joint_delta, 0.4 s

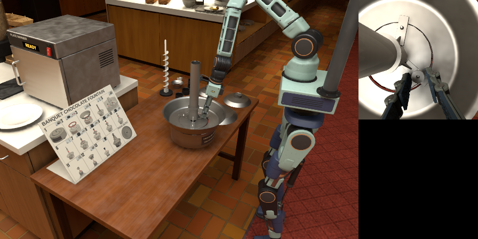R joints 16 50 27 129 64 -20 -75, 435 62 141, 22 3 -97, 16 -99 1, 32. Torso joints 454. Base. Camera 151 1313 923, 27 -80 -54, -95 -33 1

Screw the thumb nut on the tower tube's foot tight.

R494488458494449578364501
